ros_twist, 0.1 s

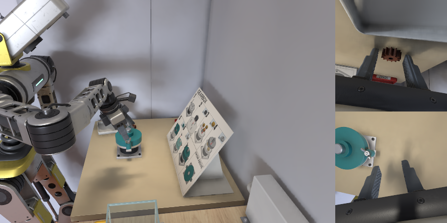R 409 -101 179, 30 16 -94, 38 -92 -4, 38. L 437 254 19, 61 -4 -79, 6 100 0, 45. Base. Camera 455 -898 655, 13 89 -43, 99 -14 3

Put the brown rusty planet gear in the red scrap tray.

right_twist: {linear: {x: 0.000, y: 0.000, z: 0.000}, angular: {x: 0.00, y: 0.00, z: 0.00}}
right_gripper: {position: 0.038}
left_twist: {linear: {x: 0.000, y: 0.000, z: 0.000}, angular: {x: 0.00, y: 0.00, z: 0.00}}
left_gripper: {position: 0.045}
cmd_vel: {linear: {x: 0.000, y: 0.000}, angular: {z: 0.00}}
